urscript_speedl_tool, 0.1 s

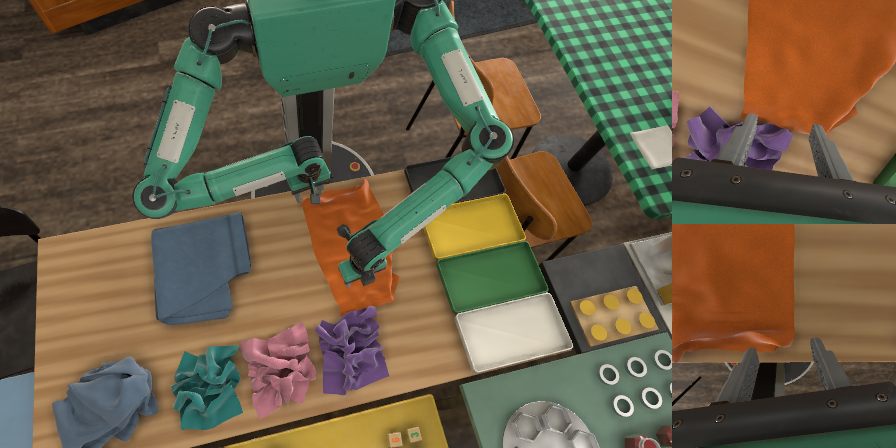R -39 1173 619, 0 100 0, -92 0 -40, 56. L 102 1171 369, 0 100 0, 92 0 38, 56. Base. Camera 1293, 3 91 41, 100 -3 0

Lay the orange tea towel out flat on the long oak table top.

speedl(in_tool([-0.003, -0.024, 0.058, 0.01, -0.06, 0.56]), a=5) # right
rq_move(125) # right
speedl(in_tool([-0.124, -0.107, 0.073, 0.02, -0.08, 0.51]), a=5) # left
rq_move(124) # left
set_base([0.000, 0.000, 0.00])
